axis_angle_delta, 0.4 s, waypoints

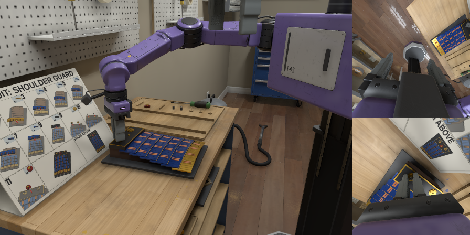R 633 -230 77, 0 0 -100, 20 -98 0, 15. L 485 157 434, 0 0 -100, 0 -100 0, 94. Base. Camera 762 610 462, -34 -87 -36, -93 36 1

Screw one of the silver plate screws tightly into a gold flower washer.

right position: 0.0 0.0 0.0; rotation: -0.01 0.00 1.00 12.6
left position: 0.0 0.0 0.0
base: 0.0 0.0 0.0
